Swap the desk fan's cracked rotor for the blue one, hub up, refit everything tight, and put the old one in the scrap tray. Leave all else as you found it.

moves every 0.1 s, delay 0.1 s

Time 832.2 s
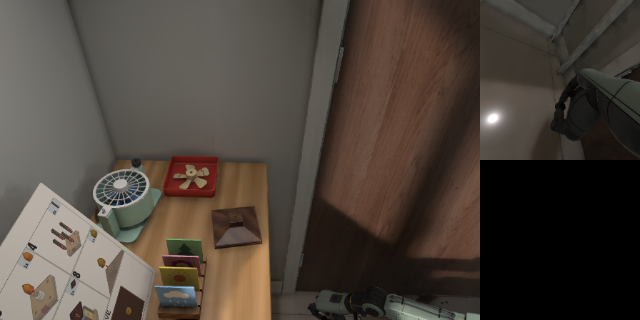C541 R572815395500600499416500555007t522537628i524574630m508554578r487551569e668726342

R500481500e500480500
R500482500e499480500
R500479500e500480500
R500480500e500480500
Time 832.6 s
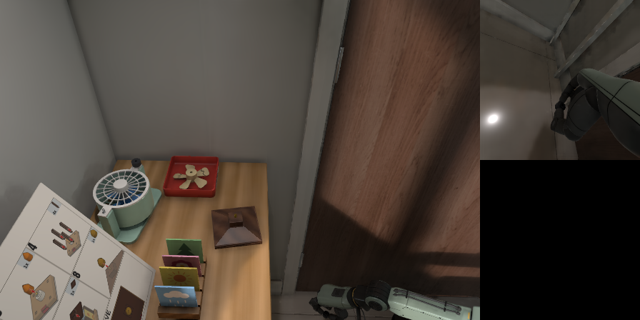C541 R573806395500600499416501555007t522537628i524574630m508554578r487551569e668717342

R500481500e499480500
R499480500e500480500
R500480500e500480500
R500479500e500480500
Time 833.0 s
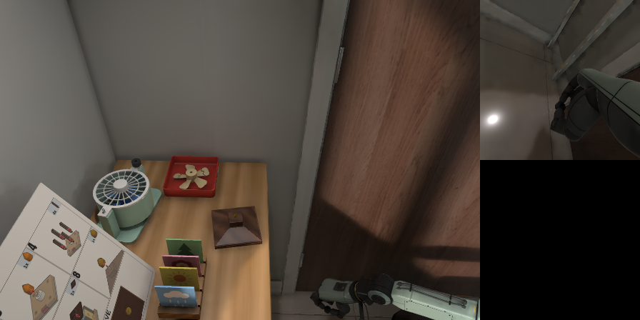C541 R572797395500600499417500555007t522537628i524574630m508554578r487551569e668708342

R500480500e500480500
R500481500e499480500
R500480500e500480500
R500480500e500480500
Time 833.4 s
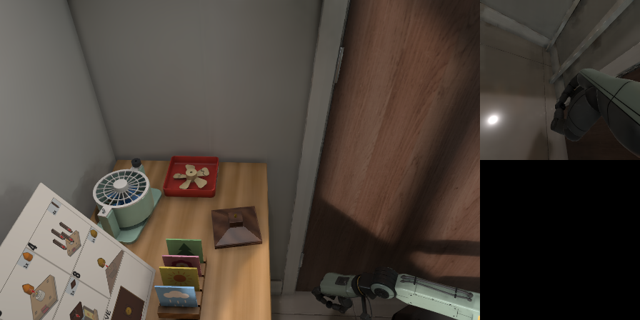C541 R572788395500600499416501555007t522537628i524574630m508554578r487551569e668699342

R500480500e500480500
R500481500e500480500
R500481500e500480500
R500479500e500480500
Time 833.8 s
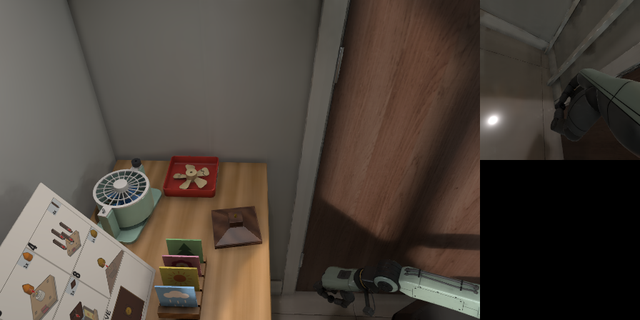C541 R572779395500600499416500555007t522537628i524574630m508554578r487551569e668690342

R500479500e500480500
R500480500e500480500
R500481500e500480500
R500479500e500480500
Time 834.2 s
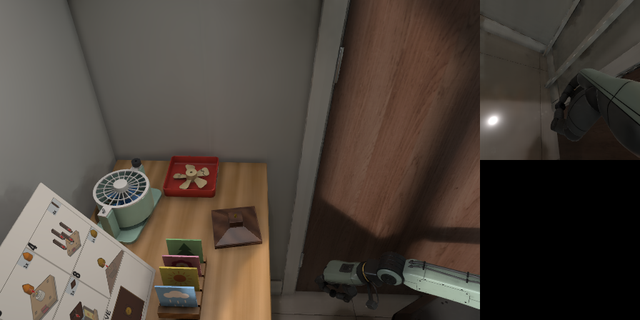C541 R573770395500600499416501555007t522537628i524574630m508554578r487551569e668681342

R500480500e500480500
R500481500e499480500
R500480500e499480500
R500479500e500480500
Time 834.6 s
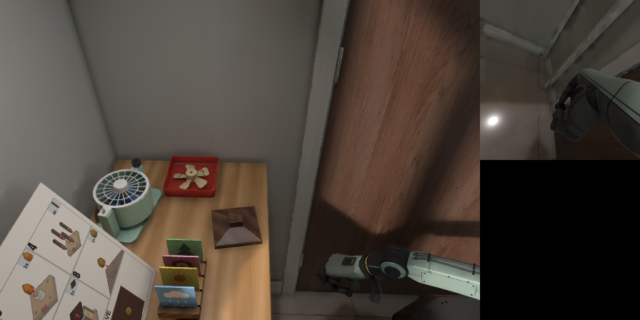C541 R572761395500600499416501555007t522537628i524574630m508554578r487551569e668672342

R500479500e500480500
R500480500e500480500
R500481500e500480500
R500481500e499480500
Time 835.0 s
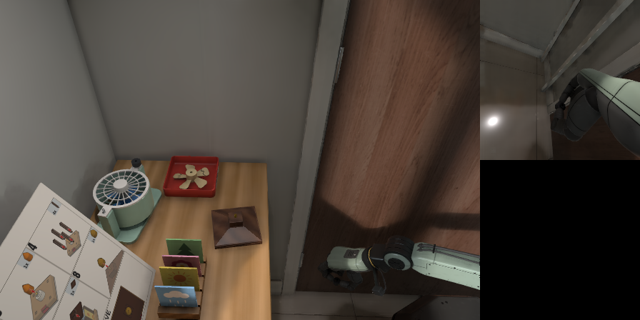C541 R572752395500600499416501555007t522537628i524574630m508554578r487551569e668663342

R500480500e500480500
R500480500e500480500
R500480500e500480500
R500480500e500480500
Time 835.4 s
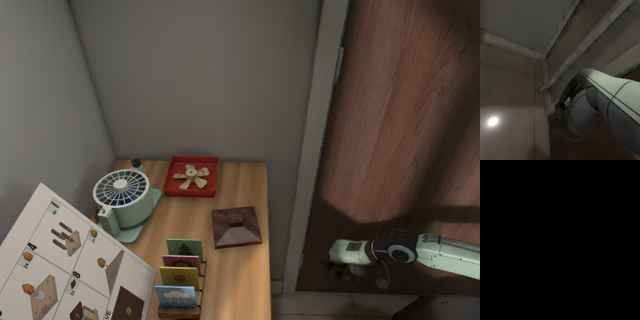C541 R572743395500600499416500555007t522537628i524574630m508554578r487551569e668654342

R500481500e500480500
R500481500e500480500
R500482500e499480500
R500484500e498480501
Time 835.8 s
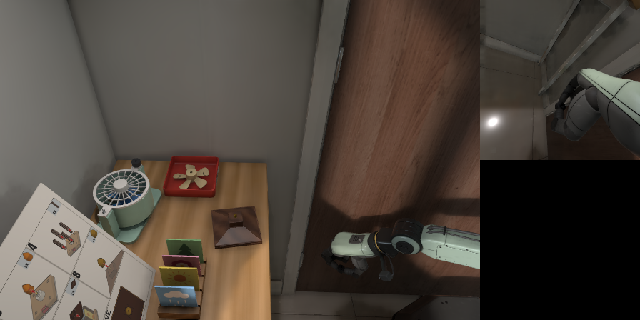C541 R572734395500600499416500555007t522537628i524574630m508554578r487551569e668645342

R500487500e498483501
R500491500e499488501
R500494500e500494500
hold
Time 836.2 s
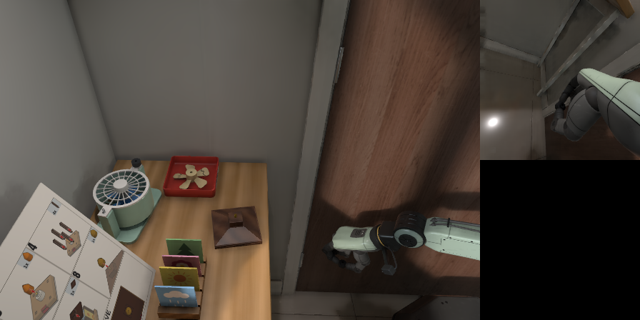C541 R572728395500600499416501555007t522537628i524574630m508554578r487551569e668638343

hold
R500495498501499500500
R499491496502498500500
R498488496503498500500
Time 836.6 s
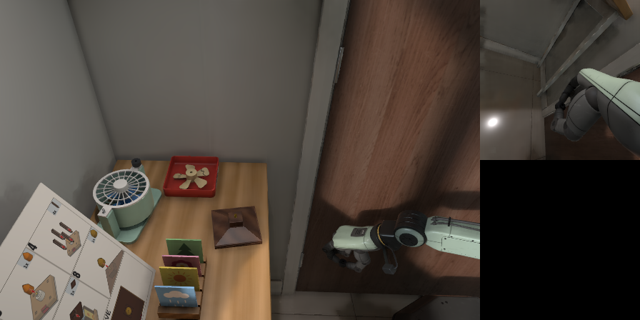C541 R572727395500600500416500554007t522537628i524574630m508554578r487551569e668637342

R498486496504497501500
R497485495505496501500
R496485494505496500500
R495483494505496500500
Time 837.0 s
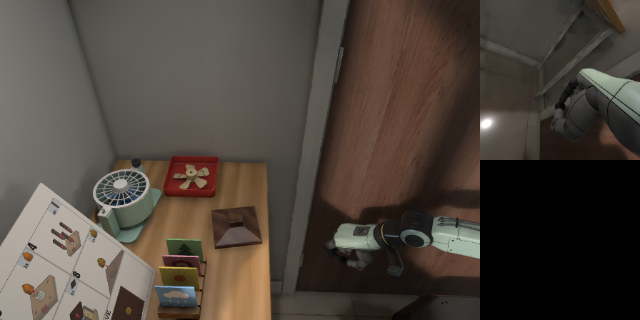C541 R572721393499600506414496550007t522537628i524574630m508554578r487551569e672637341

R495481494505496500500
R495480492506495500500
R495479492506495501500
R496477492507495501500
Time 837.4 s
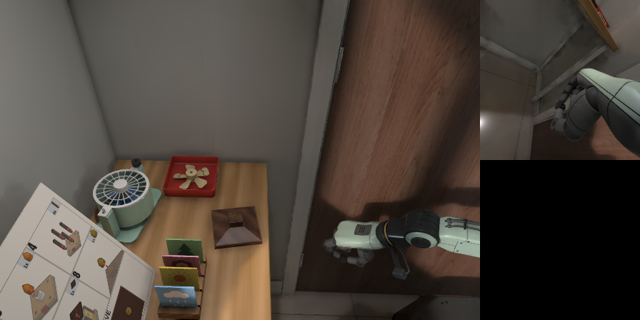C541 R569713390498599515411492544007t522537628i524574630m508554578r487551569e675637340

R496475493507494500500
R494474493507494500500
R493472492508494501500
R494473491508494501500
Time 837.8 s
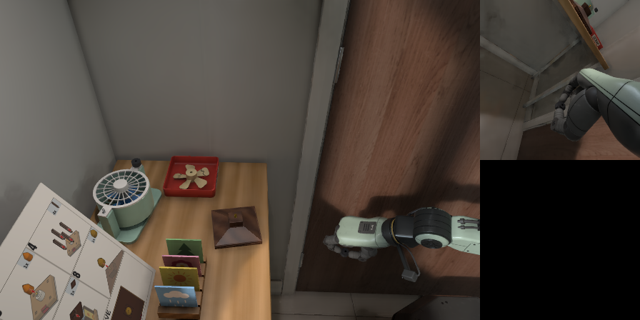C541 R567702388496597525407487535007t522537628i524574630m508554578r487551569e679636339

R494473490508493501500
R494472490509493500500
R493471490509493500500t500502500i501496498
R493470491509493501500
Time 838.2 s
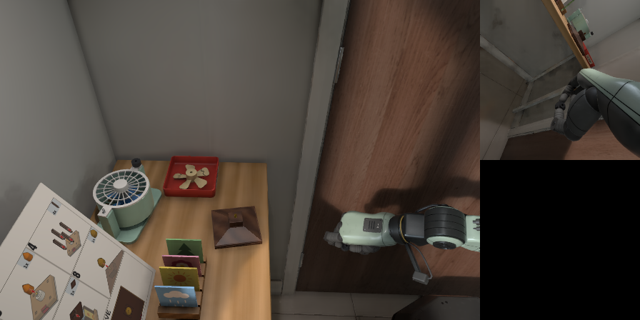C541 R564689384491592537404482523007t522537628i524574630m508554578r487551569e682636340

R494470491509493501500
R494470490509493501500
R494471490509492500500
R491473489510492500500
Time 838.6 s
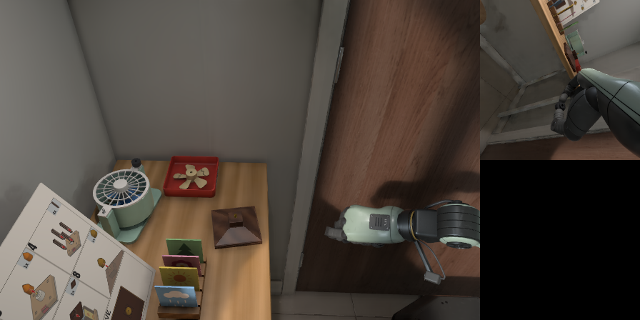C541 R561676380485586549403478510008t522536629i524573630m508554578r487551569e684635342

R486475486510493501500
R482478482509493501500
R480481480509492501500
R478484479510492501500
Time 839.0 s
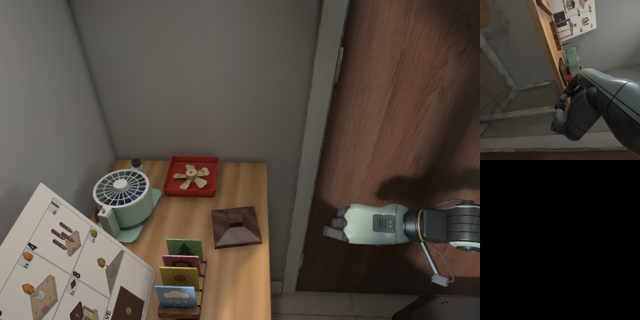C541 R555664374478578559403477495008t522536629i524573630m508554578r487551569e682636344

R477486480510492501500
R477486480509492501500
R478486479509493500500
R478486480509493501500
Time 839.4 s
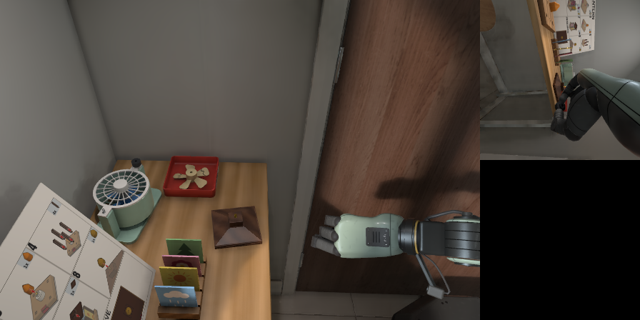C541 R545657366470568567405477480008t522536629i524573630m508554578r487551569e675637345

R478487482509492501500
R476490483509492501500
R473492484509493501500
R472498488509493500500
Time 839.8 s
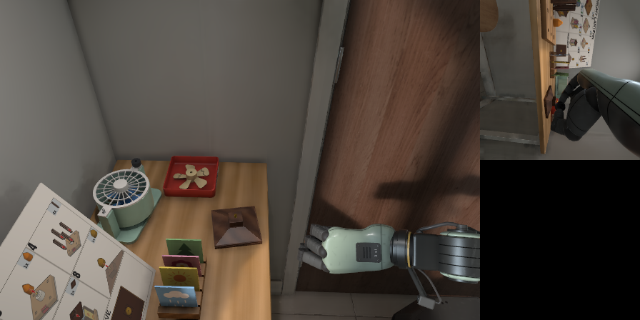C541 R534651358461557573408480466008t522536629i524573630m508554578r487551569e666637345

R472502492508493501500
R472504494508493501500
R473505495508493501500t501504499i500497499
R475506496507493501500
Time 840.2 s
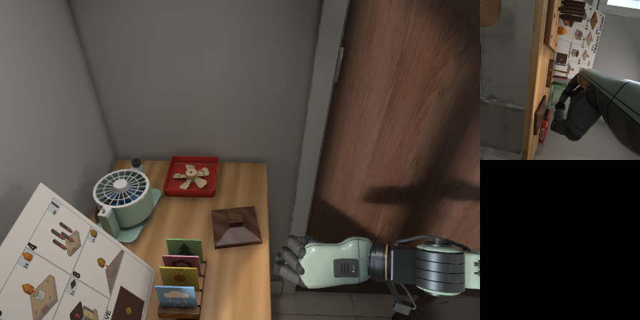C541 R521650354454546576412485455008t522536629i524573630m508554578r487551569e657637343

R476505495507494501500
R476503495507494500500
R477504495506494500500
R479505496505495501500
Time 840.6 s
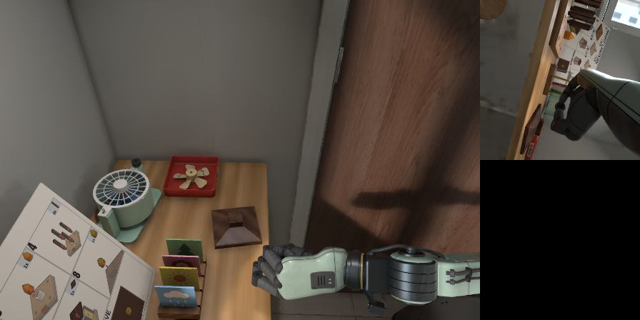C541 R510652351446537576417491446008t522536629i524573630m508554578r487551569e649636341

R482507496505495501500
R486511497505495500500
R489513498505495500500
R494514499505496501500
